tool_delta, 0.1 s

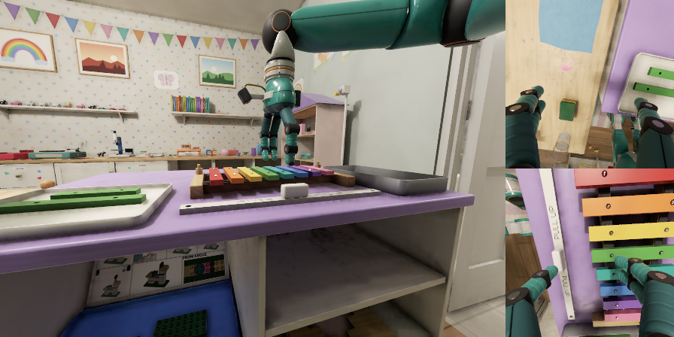R 53 19 359, 0 100 0, -25 -1 97, 84, tips 0 -56 145, 12 44 147, -12 46 147. L -520 -61 207, 0 100 0, 92 0 38, 126, tips 0 75 145, 12 -74 147, -12 -74 147. Camera 882, 0 13 99, 100 0 0

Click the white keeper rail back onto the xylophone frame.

R499487499500500500482t500509500i500488500m500488500
